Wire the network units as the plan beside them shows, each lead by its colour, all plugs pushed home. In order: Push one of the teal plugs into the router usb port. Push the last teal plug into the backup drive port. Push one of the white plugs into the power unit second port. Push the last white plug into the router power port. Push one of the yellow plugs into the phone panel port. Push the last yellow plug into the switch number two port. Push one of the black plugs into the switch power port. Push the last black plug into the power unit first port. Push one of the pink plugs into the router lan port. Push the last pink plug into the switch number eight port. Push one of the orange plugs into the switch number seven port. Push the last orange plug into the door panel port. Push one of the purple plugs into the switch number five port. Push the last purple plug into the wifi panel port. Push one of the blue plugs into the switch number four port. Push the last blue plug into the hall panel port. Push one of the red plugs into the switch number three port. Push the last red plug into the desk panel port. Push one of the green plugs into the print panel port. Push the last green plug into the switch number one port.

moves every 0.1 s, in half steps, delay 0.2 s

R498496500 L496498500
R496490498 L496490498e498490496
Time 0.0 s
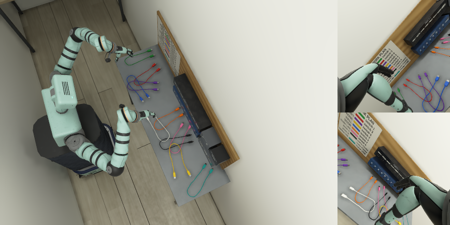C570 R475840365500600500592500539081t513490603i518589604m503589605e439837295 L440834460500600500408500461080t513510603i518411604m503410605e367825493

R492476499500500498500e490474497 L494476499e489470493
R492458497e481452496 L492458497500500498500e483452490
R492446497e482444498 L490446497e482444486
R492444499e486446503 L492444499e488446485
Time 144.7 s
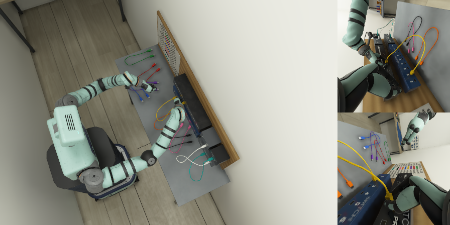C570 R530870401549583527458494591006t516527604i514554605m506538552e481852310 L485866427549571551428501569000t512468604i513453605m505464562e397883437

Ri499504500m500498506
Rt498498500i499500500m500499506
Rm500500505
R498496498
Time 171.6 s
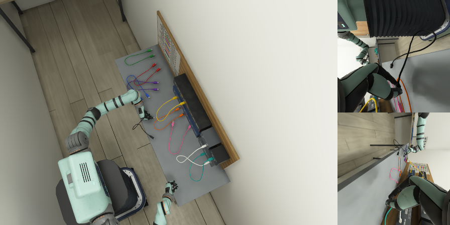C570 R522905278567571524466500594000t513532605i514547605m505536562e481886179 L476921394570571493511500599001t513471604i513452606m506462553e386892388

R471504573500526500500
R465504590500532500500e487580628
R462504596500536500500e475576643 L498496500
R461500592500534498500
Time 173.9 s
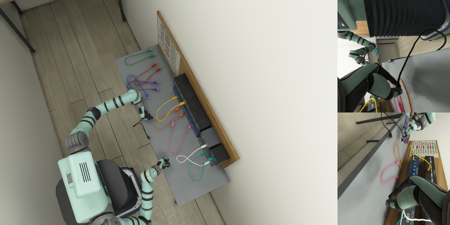C570 R509908311570571495506501600000t513532605i514547606m505536562e473909226 L476921394570571493511500599001t513471604i513452606m506462553e386892389

L514496482 B497511500
L514498480 B497512500
L516498478 B496513500
L518496478 B496513500
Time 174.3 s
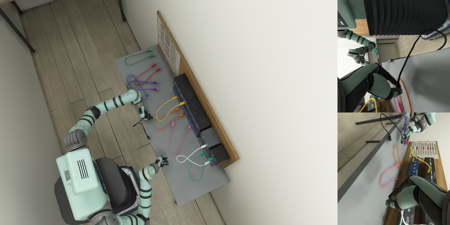C570 R506908315570571495506501600000t513532605i514547606m505536562e470909230 L476921394570571493511500599001t513471604i513452606m506462553e385893392

L520494476 B496514500
L521496474 B495515500
L519498474 B495515500
L519496474 B495516500
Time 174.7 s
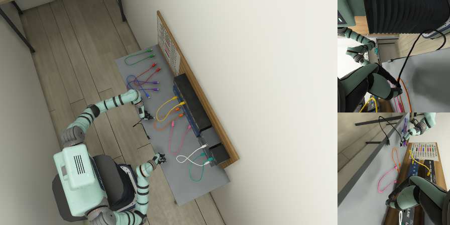C570 R502908320570571495506501600000t513532605i514547606m505536562e465909235 L477921394570571493511500599001t513471604i513452606m506462553e384894395

L521496474 B496516500
L520496476 B496515500
L520496476 B496514501
L519496474 B496514500
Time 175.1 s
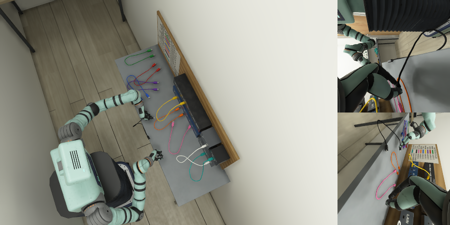C570 R497908325570571495506501600000t513532605i514547606m505536562e460909240 L476921394570571493511500599001t513471604i513452606m506462553e383895399

L518496476 B496513500
L514496478 B496512500
L514496480 B496511500
L512496485 B497510500
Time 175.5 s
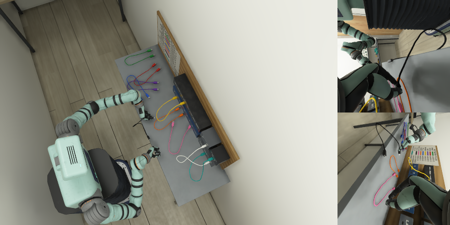C570 R493908330570571495506501600000t513532605i514547606m505536562e456909244 L476921394570571493510500599001t513471604i513452606m506462553e381896401

L511496485 B498509500
L511496487 B498507500
L507498489 B498505500
L503496492 B499503500
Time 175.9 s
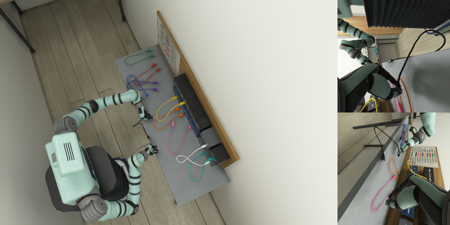C570 R490908333570571495506501600000t513532605i514547606m505536562e454909247 L476921394570571493511500599001t513471604i513452606m506462553e381896403

L499496494
hold
hold
hold
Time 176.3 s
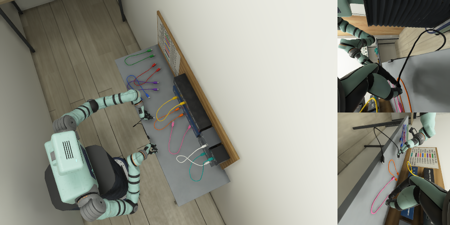C570 R489908334570571495506501600000t513532605i514547606m505536562e453909248 L476921394570571493510500599001t513471604i513452606m506462553e381896404

hold
R491474513500506500500t500497500i499504500
R485452532500514500500t500491500i499509500e503490566
R478450557500524500500t500487500i499512500e516474593
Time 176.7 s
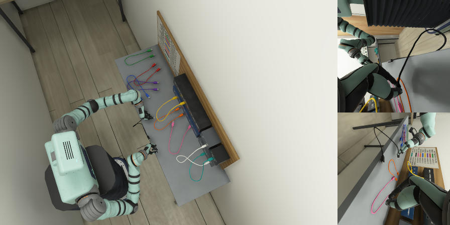C570 R489907334570571494507501600000t513532605i514547606m505536562e453909251 L476921394570571493510500599001t513471604i513452606m506462553e381896404

R472462579500532500500e515460611
R469490590500536500500e497462611
R469520586502534500500e484464596
R469554574502530498500e493464569
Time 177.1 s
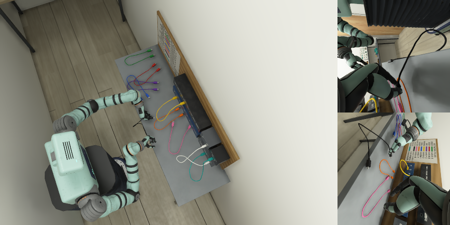C570 R485899348567571481527501596014t513520605i513558605m505536562e454902273 L476921394570571493510500599001t513471604i513452606m506462553e381896404

R476578559502522498500e507462550
R488574535502514500500e515466533
R494558519502508502500e518474518
R499532506e513484509
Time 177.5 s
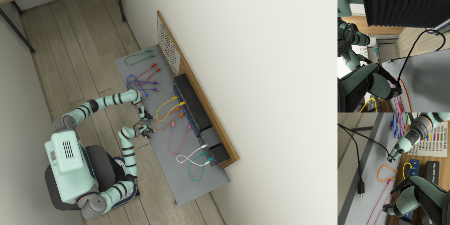C570 R479912363563570467546500589016t513519605i513559606m505536562e454894286 L476921394570571493510500599001t513471604i513452606m506462553e381896404

Re506494501
R498498496
hold
hold
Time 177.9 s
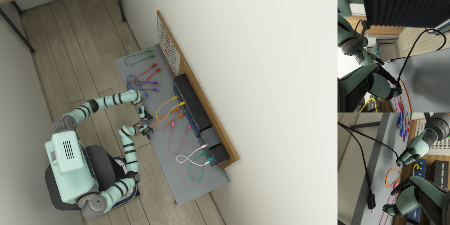C570 R479918365562570466549500587016t513519605i513559606m505536562e455892287 L476921394570571493510500599001t513471604i513452606m506462553e381896404

hold
R496500496500508500500
R491500495500516500500e488494517
R489500495500518498500e492488521
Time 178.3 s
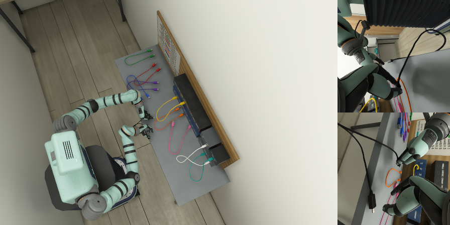C570 R478918364561571464550500586016t513519605i513559606m505536562e454893287 L476921394570571493510500599001t513471604i513452606m506462553e381896404

R489500495500518498500e490488523
R489500495498518500500e488488523
R491500495498518498500e488486523
R489502495500520498500e486486524
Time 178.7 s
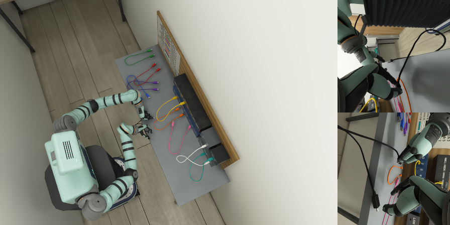C570 R476919364556570456562500578016t513519605i513559606m505536562e452891292 L476921394570571493510500599001t513471604i513452606m506462553e381896404

R491502495500520498500e486486524
R491502495500518498500e486484524
R489504493498518500500e486486522
R491510493498516500500e488488517
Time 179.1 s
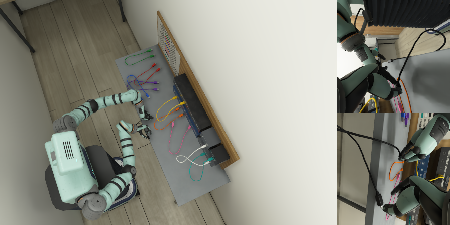C570 R474920363550569447573500569016t513519605i513559606m505536562e449888296 L476921394570571493510500599001t513471604i513452606m506462553e381896404

R495516492500512500500t500504500i500497500e491492513
R499520492t500507500i500494500e501490508
R501522492502502500500e509490505
R501512494t500506500i500494500
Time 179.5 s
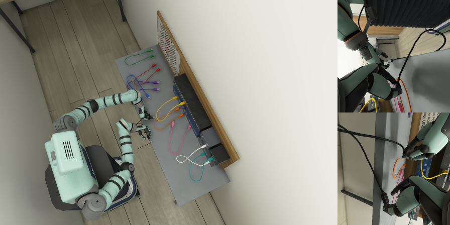C570 R473924362545568442579500562013t513522605i513557606m505536562e447886299 L476921394570571493510500599001t513471604i513452606m506462553e381896404

R500502496t500505500i500494500
Rt500505500i501494500
Rt500505500i501494500
Rt500505498i501494498
